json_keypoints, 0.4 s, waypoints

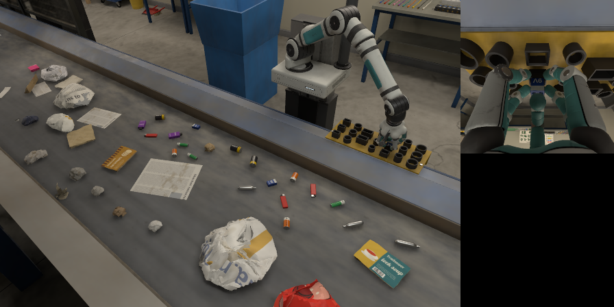R 214 578 186, -32 0 -95, -77 -59 25, 33, tips 0 -31 147, 29 -9 147, 13 17 148, 13 -17 93, -19 -7 149. Base. Camera 1488 843 1189, -53 -53 -66, -65 76 -8
{"arm": {"points": [252.5, 577.5, 300.0, 234.5, 593.6, 179.5, 194.0, 562.4, 193.0], "thumb": [0.0, -31.0, 146.8], "index": [29.1, -9.2, 146.7], "middle": [13.0, 16.9, 148.3], "ring": [12.8, -16.7, 93.2], "little": [-19.4, -6.5, 148.5]}, "base": [0.0, 0.0, 0.000]}

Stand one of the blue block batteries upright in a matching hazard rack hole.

{"arm": {"points": [252.6, 577.5, 296.3, 234.2, 593.2, 175.9, 194.5, 562.6, 189.2], "thumb": [0.0, -31.6, 146.6], "index": [29.1, -9.1, 146.8], "middle": [10.8, 16.4, 147.5], "ring": [12.6, -16.9, 93.7], "little": [-18.3, -5.8, 147.3]}}
